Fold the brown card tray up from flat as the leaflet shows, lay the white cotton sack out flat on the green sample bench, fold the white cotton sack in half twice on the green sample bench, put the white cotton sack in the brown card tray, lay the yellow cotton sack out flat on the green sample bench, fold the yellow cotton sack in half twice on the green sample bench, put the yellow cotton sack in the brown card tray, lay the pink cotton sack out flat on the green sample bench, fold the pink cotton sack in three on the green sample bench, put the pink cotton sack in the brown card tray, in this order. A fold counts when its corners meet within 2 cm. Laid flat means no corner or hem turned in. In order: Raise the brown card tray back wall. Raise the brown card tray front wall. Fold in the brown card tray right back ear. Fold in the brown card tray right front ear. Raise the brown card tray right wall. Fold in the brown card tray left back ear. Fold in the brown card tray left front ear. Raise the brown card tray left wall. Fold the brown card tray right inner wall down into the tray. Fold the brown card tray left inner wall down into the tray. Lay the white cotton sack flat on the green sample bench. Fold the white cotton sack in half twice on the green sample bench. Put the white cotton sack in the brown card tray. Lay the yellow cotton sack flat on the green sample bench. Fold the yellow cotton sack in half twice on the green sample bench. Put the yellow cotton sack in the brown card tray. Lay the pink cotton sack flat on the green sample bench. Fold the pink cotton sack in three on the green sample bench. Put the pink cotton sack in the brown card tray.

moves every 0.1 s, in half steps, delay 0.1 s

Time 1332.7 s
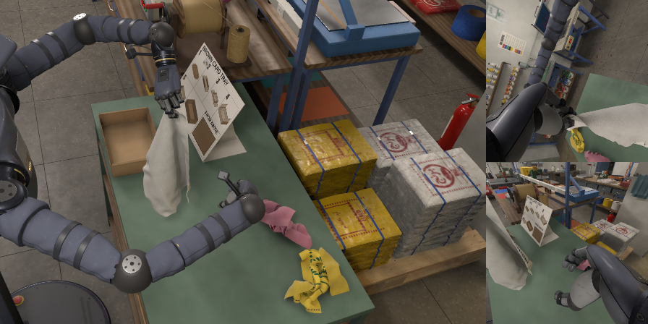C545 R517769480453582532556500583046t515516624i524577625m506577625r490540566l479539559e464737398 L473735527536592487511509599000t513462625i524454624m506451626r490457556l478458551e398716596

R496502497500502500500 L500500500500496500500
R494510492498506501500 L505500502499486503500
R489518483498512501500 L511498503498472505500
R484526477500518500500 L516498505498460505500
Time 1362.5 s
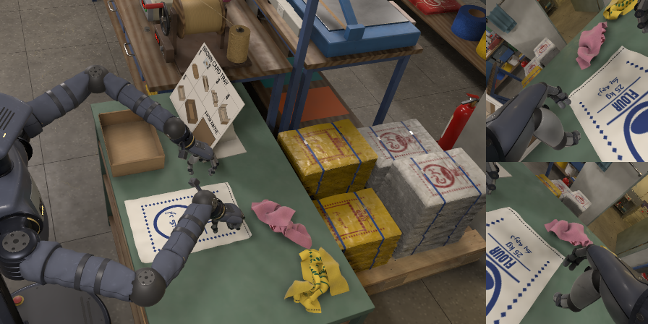C545 R519827499496600500586503551053t515513624i523580625m506580625r490540566l478539560e468777411 L496827557497600497402496481053t515487624i523420625m506420626r490460565l479461559e404760591

R416472449494492514500e483480441 L405472481497508515500e448468531
R416472449494492514500e481478445 L404472479495508516500e450476530
R419474451494492514500 L409472479494508514500e451480527
R435478461495494512500 L425478484495506512500
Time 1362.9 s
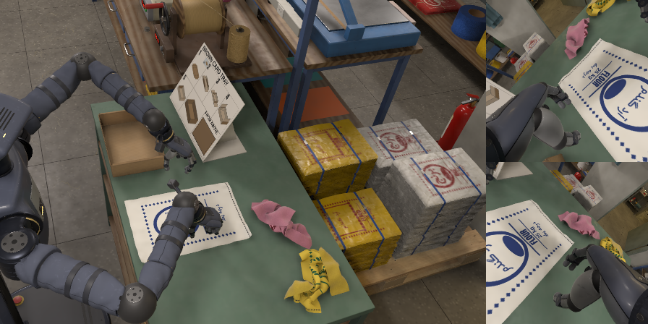C545 R498820486486599495581514556053t515513624i523580625m506580625r490540566l478539560e464773398 L473819553486599494402485487053t515487624i523420625m506420626r490460565l479461559e392753598

R454484472496496509500 L445486490496504509500
R475492486 L473492496498504505500
R492498497500498504500 L492498497
hold
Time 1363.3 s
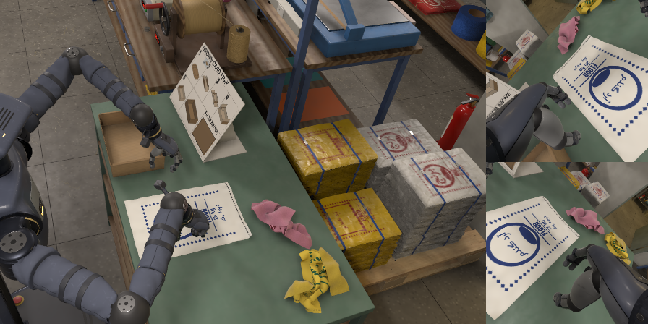C545 R489817481481598493579519558053t515513624i523580625m506580625r490540566l478539560e462771391 L463817551481598493402481491053t515487624i523420625m506420626r490460565l479461559e385751602

R502502499
hold
hold
R505516509500504496500t500497500i500503500m500503500 L509516500503494496500t500502500i500497500m500497500
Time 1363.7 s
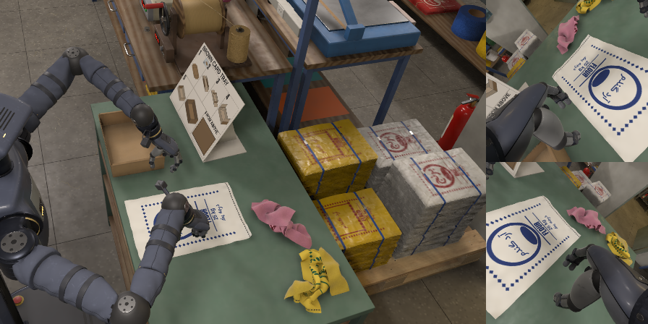C545 R490817481480598493579520558053t515513624i523580625m506580625r490540566l478539560e462771391 L463817551481598493402480491053t515487624i523420625m506420626r490460565l479461559e385751602

R511536521502510490500 L521536501504490491500
R517556534504518487500 L531558500505484488500
R521572541504522482500 L539572498508478485500
R521578545505524479500e516534544 L541578497509478482500e545534479
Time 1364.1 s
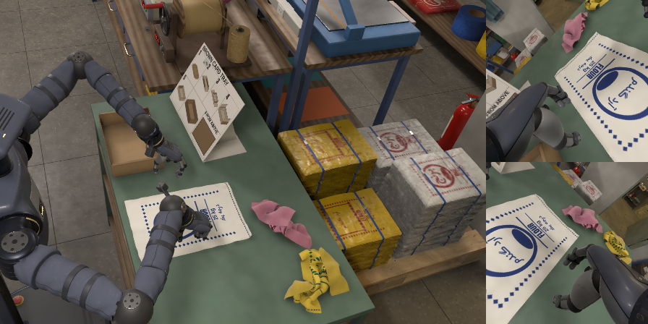C545 R493826486488599496585513551058t515510624i523583625m506583625r490540566l478539560e463774395 L468826551488599495403487481057t515489624i523417625m506417625r490460565l479461559e389754601

R521578545505522479500e516536548 L539578498511478481500e546536476
R516570537505518484500e510538542 L530570498508482485500e540540477
R510560524505512488500e506536530 L521560498505488488500e530538485
R505550511503506492500 L511550499e518532491
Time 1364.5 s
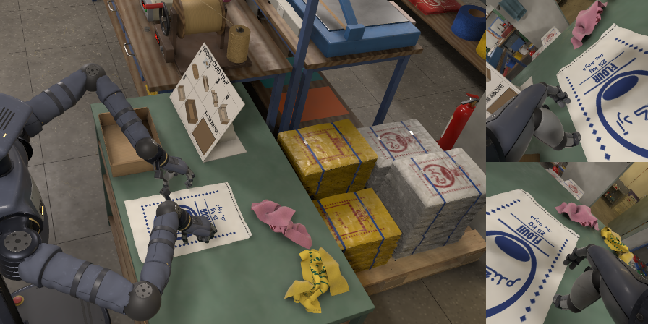C545 R497842495500600500593500538058t515510624i523583625m506583625r490540566l478539560e466782404 L476842550500600500406500467057t515489624i523417625m506417625r490460565l479461559e399762596

R500540504501502497500 L504540498501498497500e511524495
R498530501 L500530500
R500522500 L498522501
L498512501
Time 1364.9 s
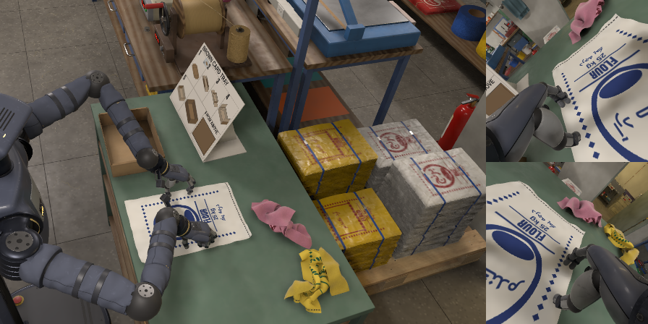C545 R498850496502600501593498536058t515510624i523583625m506583625r490540566l478539560e466787407 L477850550502600501406502465057t515489624i523417625m506417625r490460565l479461559e402768594

hold
R499502498 L500502500
Lt500501501
hold
R500504500 L500504500
R500506500t500500501 L500506500
hold
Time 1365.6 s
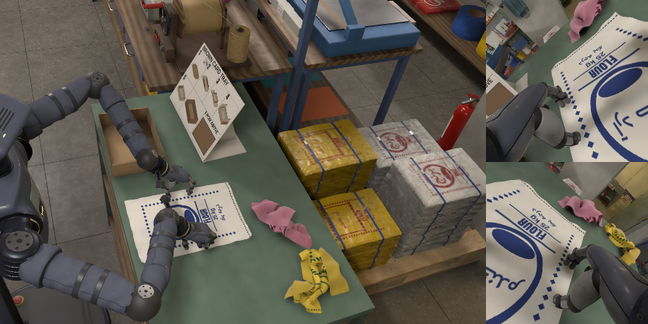C545 R498851496502600501593498536058t515510624i523583625m506583625r490540566l478539560e466788407 L477851550502600500406502465057t515489625i523417625m506417625r490460565l479461559e402768594

Lt500502500
hold
hold
R500508500t500504500i500495500m500495500 Lt500496500i500505500m500505500
hold
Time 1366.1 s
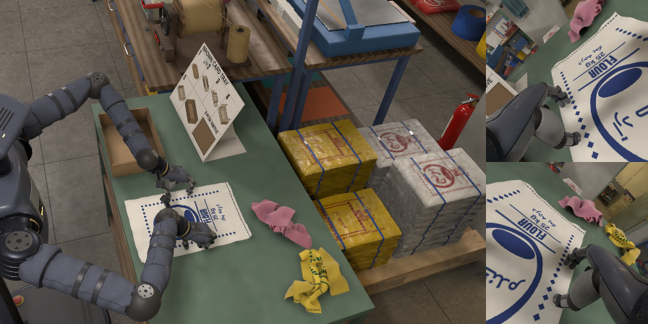C545 R498851496501600501593498536057t515511625i523583625m506583625r490540566l478539560e466788407 L477851550502600500406502465057t515489625i523417625m506417625r490460565l479461559e402769594

Ri500495500m500495500 Li500505500m500505500
Ri500495500m500496500 L501508502t501496500i500505500m500505500
Rt500504499i500495500m500496500 Lt501496500i500505500m500505500
Ri500495500m500496500 Li500505500m500505500
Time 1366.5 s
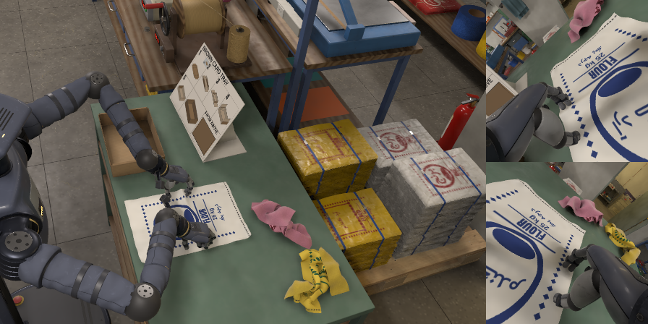C545 R497851496501600501593498536049t515512625i523576625m506577625r490540566l478539560e466788407 L477851550502600500406502465049t514487625i523424625m506424626r490460565l479461559e402769594

Rt500505500i500496500m500496500 Lt501495500i500505500m500505500
R503508501t500505500i500496500m500496500 Li500504500m500505500
Ri500496500m500496500 Lt500494500i500505500m500505500
Rt501505500i500496500m500496500 Lt500494500i500505500m500506500
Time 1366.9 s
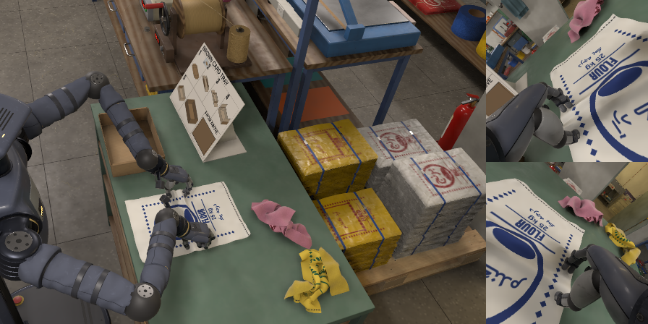C545 R497851496501600501593498536041t514515624i523571625m506572625r490540566l478539560e466788407 L477851550502600500406502465040t515485625i523430625m506430626r490460565l479461559e402769594

Rt501505500i500496500m500496500 Lt500494500i500505500m500505500
Rt501505500i500496500m500496500 Lt500494500i500505500m500506500
Rt501505500i500496500m500496500 L501510502t500494500i500505500m500506500
Rt500505500i500496500m500496500 Lt501494500i500505500m500506500
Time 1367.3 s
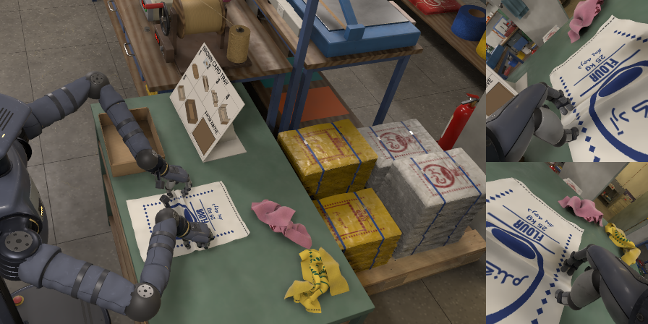C545 R497851496501600501593498536032t515519624i523566625m506567625r490540566l478539560e466788407 L477851550502600500406502465029t514480625i523436625m506437626r490460565l479461559e402769594

Rt500505500i500496500m500496500 Lt501493500i500505500m500506500
Rt500505500i500495500m500496500 L502508504t501493500i500505500m500506500
Rt500505500i500495500m500496500 Lt500493500i500505500m500506500
Ri500495500m500496500 Lt500493500i500505500m500506500
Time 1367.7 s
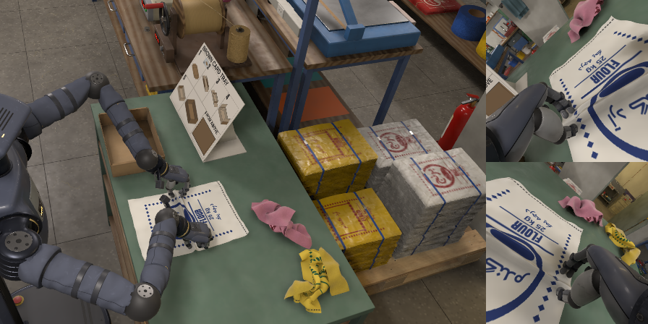C545 R497851496502600501593498536024t514523624i523561625m506562625r490540566l478539560e466788407 L477851550502600500406502465017t515475625i524442625m506444626r490460565l479461559e402769594

Rt501504500i500495500m500496500 Lt500493500i500505500m500506500
Rt501505500i500495500m500496500 L501510502t500493500i500506500m500506500
Ri500495500m500496500 L501510502t500492499i500506499
Rt500505500i500494500m500496500 Lt500492499i500506498
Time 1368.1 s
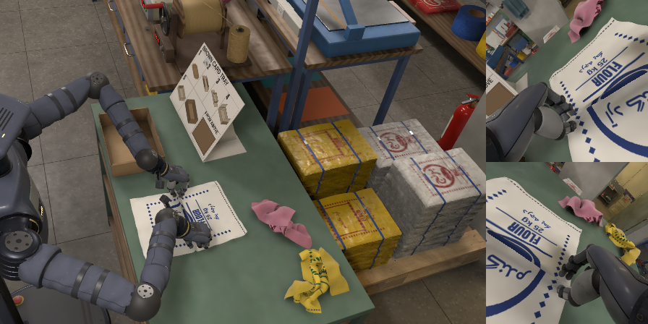C545 R497851496502600501593498536013t515528624i524554626m506557625r490540566l478539560e466788407 L477850550502600500406502465003t515467625i524448626m507452626r490460565l479461559e402769594

R502510499t500505500i500494499m500496500 Lt501494499i499503499m500503499
Rt500505500i500495498m500495500 L501508502t501490497i498504498m499505497r500500499l500500499
Rt500504500i500497499m500495500 Lt501485496i498506498m499507496r500500497l500500497
Rt500505500m500495500
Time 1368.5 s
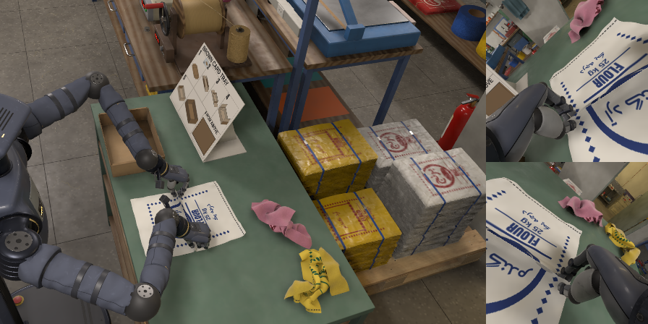C545 R497851496502600501593498536003t515532624i524548625m506552625r490540566l478539560e466788407 L477851550502600501406502465001t514467625i524450625m507452626r490460565l479461559e402769594

Rt500501500i500501501m500499500 Lt502485496i498507498r500500497l501500497
Rt501507498i499498499m500498498l500500499 Lr500500497l501499498
Rt501512497i498495498m500495497r500500497l501500497 Ll501499498
Rt502515496i498494498m500494497 Lt502482494i498507497m498508495r500500497l500500498
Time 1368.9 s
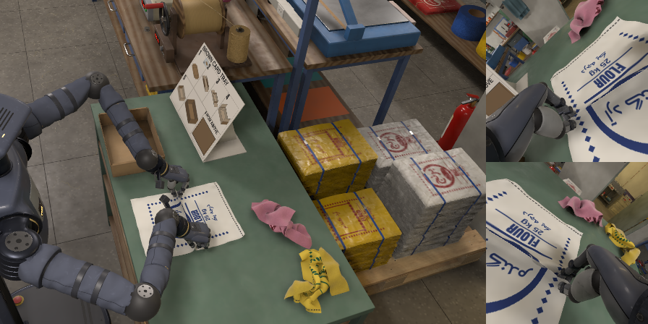C545 R497851496502600501593498536000t515534624i524547625m506549625r490540566l478539559e466788407 L477850550502600501406502465000t515467625i523451625m507451626r491460561l479460555e402769594

Rt502522493i497492497m499491496r500500497 Lt503475491i497510496m498512494l500500498
R504508500t503523491i497490496m498490495r500500497l501500498 L501506502t503473490i497511496m498513493r499499497l500500498
R504504500t502523491l501500498 L501502502l500499498
R502494499t502524491i496489495m498490494r500500497l500500498 L501494502t504473489
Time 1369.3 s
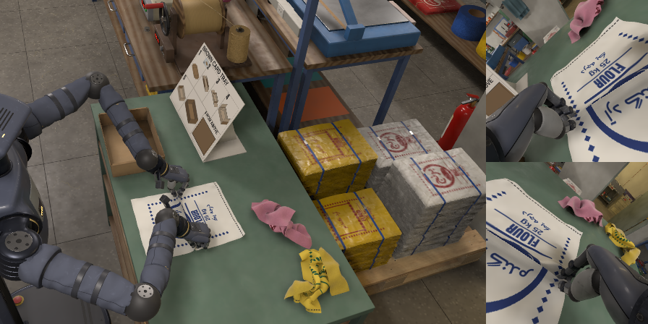C545 R498851496502600501593498536000t516535624i524547625m508548625r490540562l479539556e466788407 L477850550502600501406502465000t514466625i524452625m504452626r490459558l479460553e402769594

R500472500m497489494r500500497l500500498 L501470502r500499499l500499499
R500448500l500500498 L500448500m500513492
R500446500r500501498l500501498 L497446499r500499499l500499499
R500458500i497487494r500501498l500501498 L497458499r500499499e494474501
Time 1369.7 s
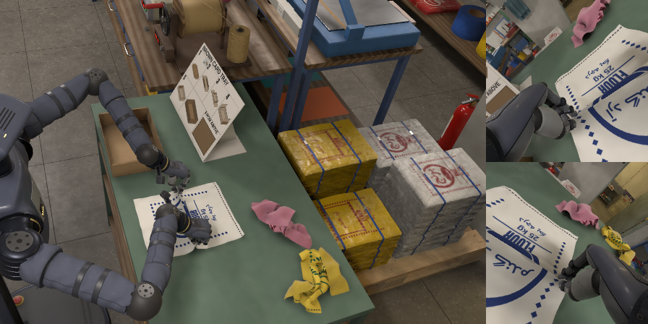C545 R498843496502600501593498536000t514536624i522548625m506548625r490540559l479539553e467786406 L477843550502600501406502465000t515466625i525452625m506451626r490458557l478459551e400766595

R500478500 L500478500r500498499e497480499
Rr499501499l500501499
Ri495489495
R500500500r500502499l500501499 L500500500
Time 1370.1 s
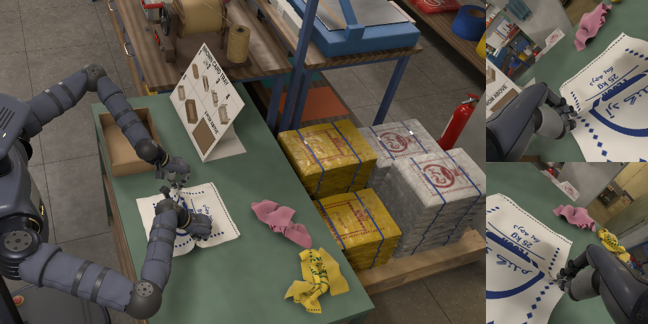C545 R498839496502600501593498536000t515537624i526547625m506548625r490541557l478541551e467783406 L477839550502600501406502465000t515466625i525452625m506451626r490457556l478458551e399762595

Ri494490496
hold
R500502500t503528488i493488495m498487493 Lt503468487i494513494m498515491
R500508500t506540478i492482490m498481487 L500508500t506456476i492519490m497521485r500500501
R502516499t506542476i491481490m497480487 L500518500t506454474i492520489m497522484
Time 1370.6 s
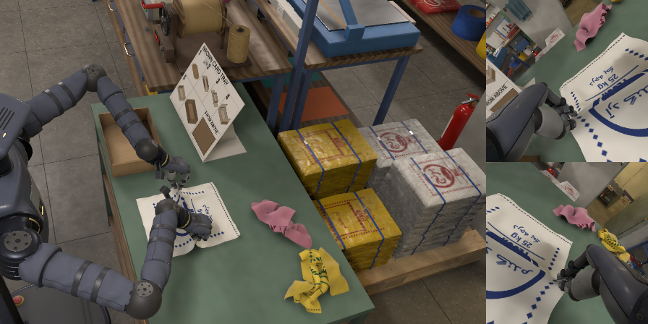C545 R498840496502600501593498536000t515536624i525546624m506547625r490543556l478542551e467783406 L477839550502600501406502465000t515466625i525452625m506451626r490457556l478458551e399762595

R502528499r499501500 L500528500i493522488r499500500
R502534499i492479488m497480486 L500536500
R502538499499502498500t506542475i492480489m497480486 L501538502
R502538499e500512504 L499536503500498500500
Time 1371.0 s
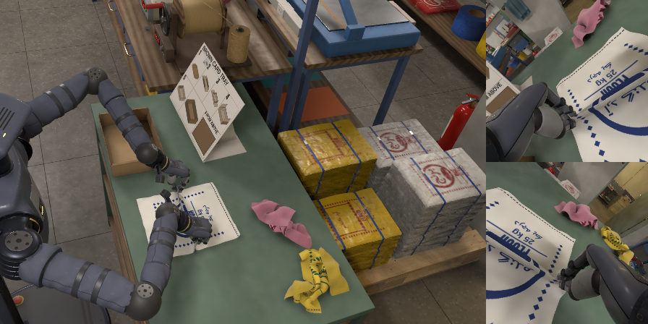C545 R498845496502600501593498536000t515538624i524547625m506547625r490543556l478542551e466786406 L477845550502600501406502465000t515465625i524452625m506451626r490457556l478458551e400765595

R502530499 L498530501
R502520499 L496528502
R501514497 L500516504
hold
